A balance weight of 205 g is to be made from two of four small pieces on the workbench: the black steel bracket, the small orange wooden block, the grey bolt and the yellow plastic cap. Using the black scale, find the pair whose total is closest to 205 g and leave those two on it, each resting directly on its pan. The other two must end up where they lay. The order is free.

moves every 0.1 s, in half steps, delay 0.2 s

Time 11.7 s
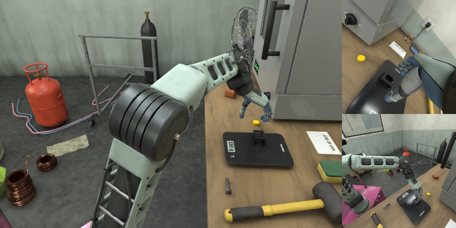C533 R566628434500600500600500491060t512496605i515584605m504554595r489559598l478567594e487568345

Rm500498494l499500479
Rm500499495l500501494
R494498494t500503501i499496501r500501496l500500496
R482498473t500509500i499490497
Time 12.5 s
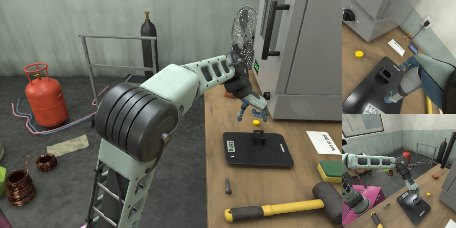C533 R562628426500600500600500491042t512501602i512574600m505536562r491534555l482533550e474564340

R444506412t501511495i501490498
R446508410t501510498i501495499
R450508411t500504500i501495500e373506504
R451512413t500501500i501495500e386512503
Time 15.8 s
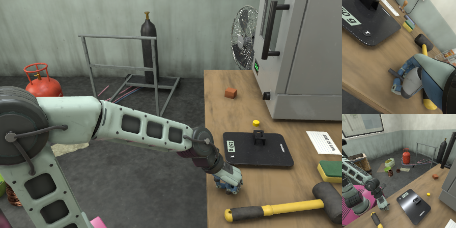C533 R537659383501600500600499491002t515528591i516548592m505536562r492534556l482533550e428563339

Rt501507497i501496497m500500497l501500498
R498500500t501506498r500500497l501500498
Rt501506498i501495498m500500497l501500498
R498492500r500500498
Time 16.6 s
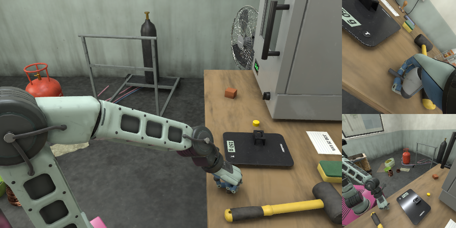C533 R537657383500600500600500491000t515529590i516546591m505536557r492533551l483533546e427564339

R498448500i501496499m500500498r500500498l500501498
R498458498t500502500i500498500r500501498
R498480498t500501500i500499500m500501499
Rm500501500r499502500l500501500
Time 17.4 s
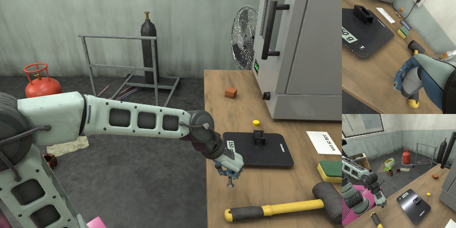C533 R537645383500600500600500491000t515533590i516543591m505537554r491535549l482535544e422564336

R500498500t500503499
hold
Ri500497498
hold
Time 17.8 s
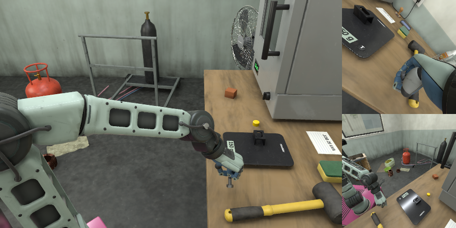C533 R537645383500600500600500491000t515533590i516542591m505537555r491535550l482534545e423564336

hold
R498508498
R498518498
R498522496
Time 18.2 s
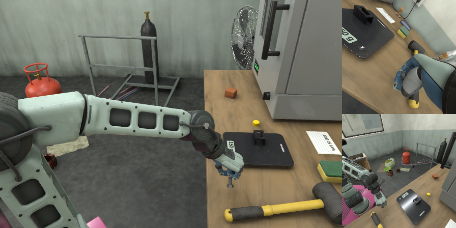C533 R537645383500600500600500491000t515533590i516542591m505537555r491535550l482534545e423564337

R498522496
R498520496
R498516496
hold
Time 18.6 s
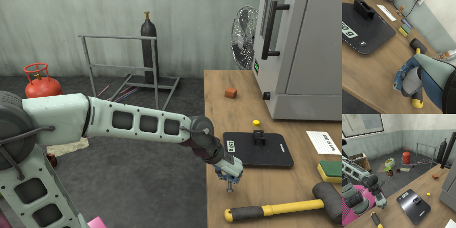C533 R537651382500600500600500491000t515533590i516542591m505537555r491535550l482534545e424564337

hold
hold
R500500502
R502504506
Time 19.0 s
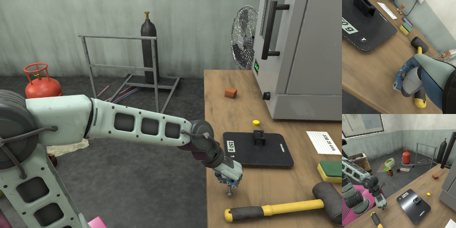C533 R537652382500600500600500491000t515533590i516542591m505537555r491535550l482534545e425564338

R501508510
R501510510
R499512510
R497514508
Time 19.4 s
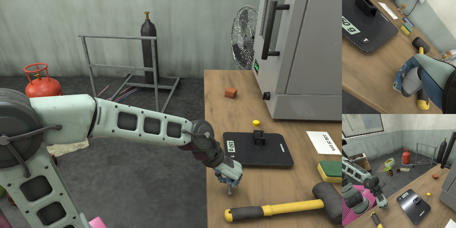C533 R537654383500600500600500491000t515533590i516542591m505537556r491535550l482534545e426564338

R498514506
R500512506
R500510504
R500508502
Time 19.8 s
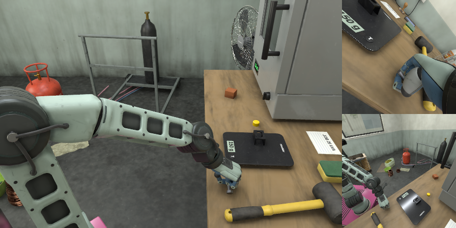C533 R537657385500600500600500491000t515533590i516542591m505537556r491535550l482534545e429563339

R500504500
hold
Rt500503499
Rr500500499
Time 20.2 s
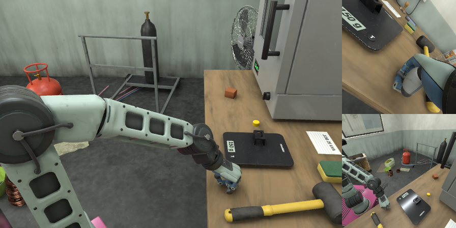C533 R537659386500600500600500491000t515533590i516542591m505537556r491535550l482534545e430563340

Ri501497499
Rt500500499i500501499m500500501r500500501l501500501
R498498500t500495501i499508500m500500504r500499504l501499503
Rt500491501i498512501r500499503l500500503
Ri498511501l500499504
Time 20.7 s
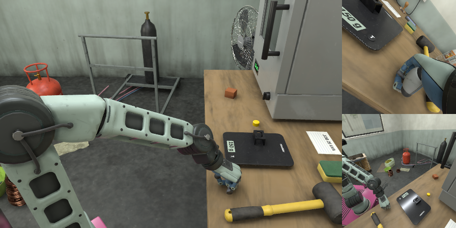C533 R537659386500600500600500491000t514533590i516543591m505537556r492535550l482534545e430563340

Rt500493501i499508500m500500502r500500502
Rt500496500i499506500m500500502
Rt500497500m500500503r500500502
Ri500499501
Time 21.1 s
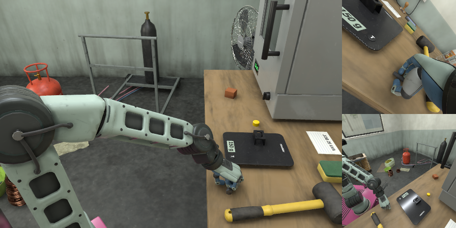C533 R537659386500600500600500491009t514524591i514556591m505537560r492534554l482533550e430563340

R498498498t500502499i500498500m500500501
R499496492t501506498i501495499m500500498r500500499l500500499
R499496486t501508497i501494497m500500497r500500498l501500498
R499500482i501495498r500500498
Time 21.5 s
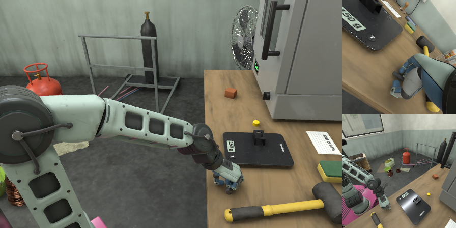C533 R537658385500600500600500491009t515525590i515555591m505537562r492534555l482533550e430563339

R499504484t499496502i499502502m500500502r500500502l500500501
Ri499504502m500500502r500500502
hold
Rm500500501r500500501
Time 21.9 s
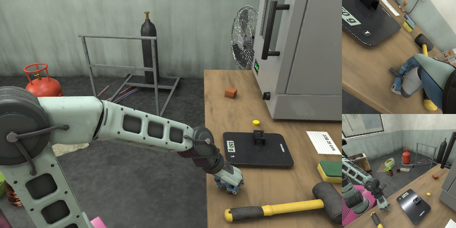C533 R537659382500600500600500491006t515526590i515553591m506537561r492534555l482533550e429563339

Ri500502501
Rt500503500i500497501
Rt500504500i500496501
hold
Ri500496500
Rt500501500i500496500
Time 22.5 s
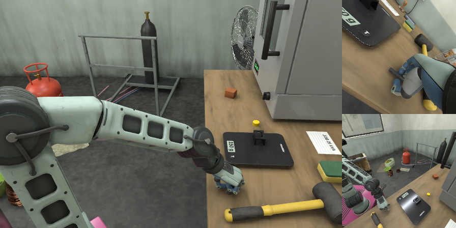C533 R537659382500600500600500491004t514527590i515552591m506537562r492534556l482533550e429563339

Rt500501500i500496500
R498500498t500499500i500500501
Rt500502499i500498499m500500499r500500499l500500499
R498494498t501503498m500500497r500500497l501500498
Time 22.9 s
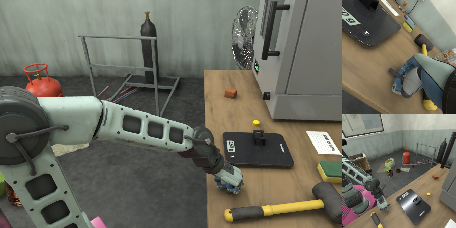C533 R538659382500600500600500491001t514528590i515548591m506537562r492534556l482533550e429563339

R498486498t501505498i501496499
R498478500m500500497r500500498l501500498
R498476500m500500497r500500498l500500498
R498476498r500500498l500500498
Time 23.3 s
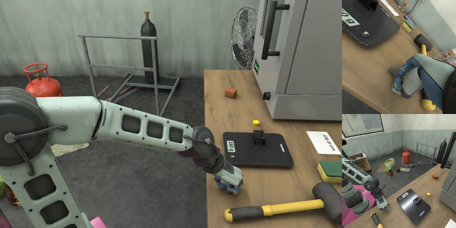C533 R537657382500600500600500491000t515529590i516548591m506537560r492534553l482533548e427564338

R498476500i500496498m500500497r500500498l500500498
R498474500r500500498
R500474500
R500482500m500501498r500501498l500501499
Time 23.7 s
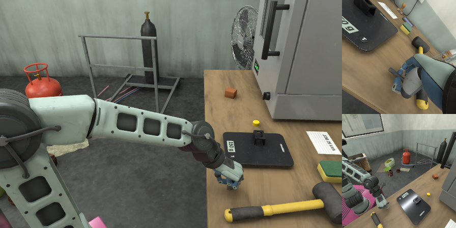C533 R537652382500600500600500491000t515529590i515548591m506537556r492534551l482533546e425564337

hold
hold
hold
R513482517
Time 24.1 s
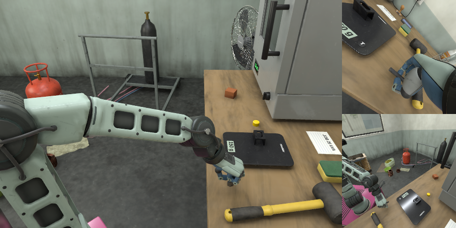C533 R537649382500600500600500491001t515529590i515547591m506538554r492535549l482534545e424564337

R528466536
R541462553
R550470565500502500500
R558480572
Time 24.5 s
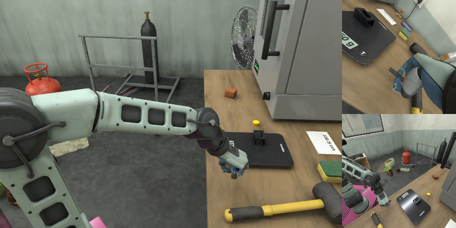C533 R543644389500600500600500491001t515529590i515547591m506538554r492535549l482534545e432563338

R559490574
R555498574
R553506574
R546520563
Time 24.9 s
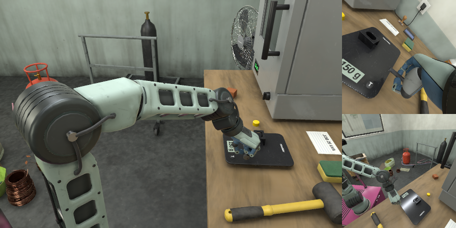C533 R556642405500600500600500490001t515529590i515547591m506538554r492535549l482534545e458561337

R539532549
R520540527
R507542510e542510501
R502534502
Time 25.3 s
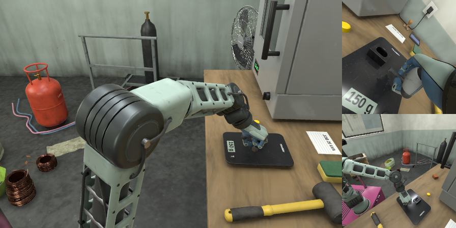C533 R564649416500600500600500490001t515529590i515547591m506538554r492535549l482534545e479565338

R500526500
hold
R498500500
hold
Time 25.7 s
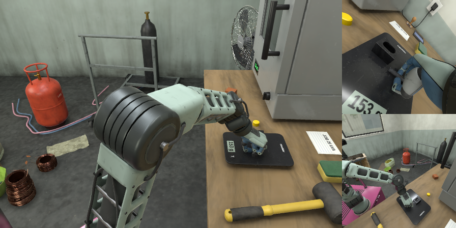C533 R564654417500600500600500490001t515529590i516547591m506538554r492535549l482534545e483566338

hold
Rt500502499i500498499
Rt500501500i500500501
Rt500499500i500502500
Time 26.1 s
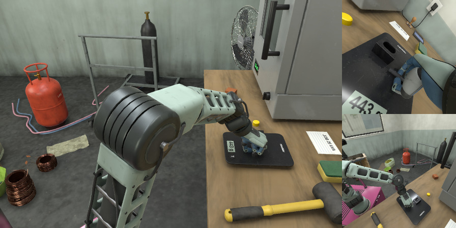C533 R565654417500600500600500490001t515529590i516547591m506538554r492535549l482534545e483566338

R498496498t500497500i500503500
R498482498t500496501i499504500
R498468498t500496500i499504500
R496474498t500498500i499504500m500499503r500500502l500500501
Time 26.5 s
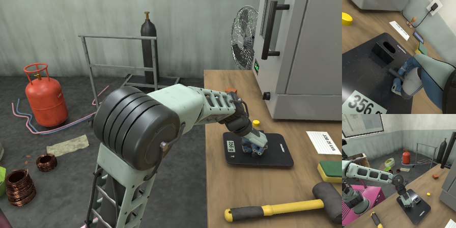C533 R565653416500600500600500490005t515526590i515550591m506538554r492535549l482534545e482566338

Rm500500505r500499504
R498498500m500500505r500499503
Ri500501500m500500505l500500501
R498500500r500500502l501498503
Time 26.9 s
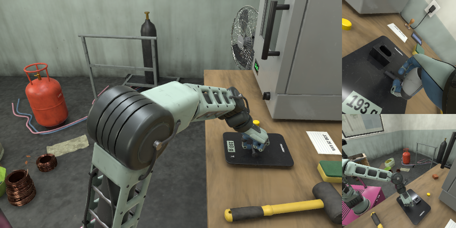C533 R564650416500600500600500490009t515524590i515554591m506537558r492534552l482534545e480565337

R500508498m500499503
R502518498
R500518498r500500502l500500501
R498514500l500500501
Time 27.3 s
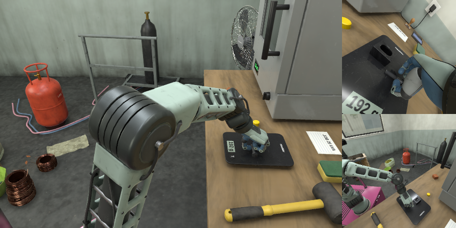C533 R565653416500600500600500490008t515524590i515555591m506536562r492534554l483532548e482566338

hold
Ri500500501l500500501
R500500498t500499501
Ri499501502
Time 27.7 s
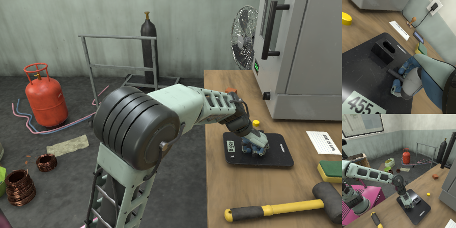C533 R565654416500600500600500491008t514524590i515554591m506536562r492533555l482532549e482566338

Rt500504500i500497501
Ri500496501
Rt500504500
Ri500496500
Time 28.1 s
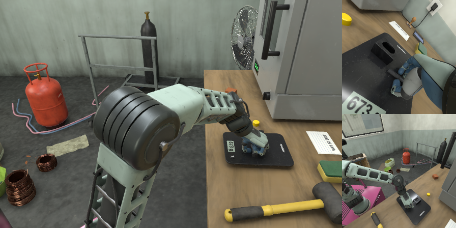C533 R565654416500600500600500490005t514526590i515552591m506536562r492534555l482532550e483566338

Rt500502500i500496500
Ri500496501
Rt500499500i500500501
Rt500502499i500498499m500500498r500500499l500501499
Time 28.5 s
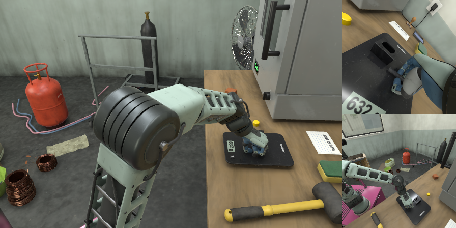C533 R565654416500600500600500490001t514528590i515548591m506536562r492534555l482532550e483566338

R496494500t501503498m500500497r500500497l501500498
R496486500t501505498i501496498l501500498
R498478498i501496499m500500497r500500497l501500498
R498476498m500500497l500500498
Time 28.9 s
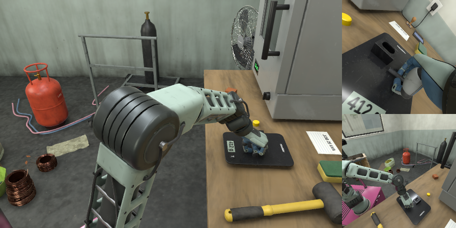C533 R565654416500600500600500491001t515529590i515548591m506536560r492534554l483533548e482566338

R498474500r500500498l500500498
R498474502m500500497r500500498
R498482500l500501499
hold
